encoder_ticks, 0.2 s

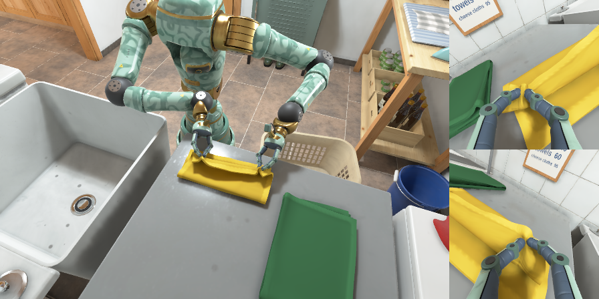R joints 71 -1 -97 106 -15 -85 150, 391 180 897, 89 40 -21, 45 -77 45, 1, tips 0 -4 98, 0 8 98. L joints -48 60 42 128 49 -16 80, 373 339 897, 93 -18 -31, -31 -84 -45, 1, tips 0 5 97, 0 -7 98. Torso joints 297. Camera 744 366 1405, -59 -21 -78, -35 94 2
2857,2034,942,3254,1882,1082,3760,1,0,-4,98,0,8,98,1496,2732,2520,3502,2602,1871,2959,1,0,5,97,0,-7,98,297

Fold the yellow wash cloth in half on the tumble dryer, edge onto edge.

2844,2027,921,3251,1850,1070,3764,0,0,13,87,0,-17,83,1449,2730,2527,3495,2614,1933,2924,0,0,-11,88,0,17,83,297
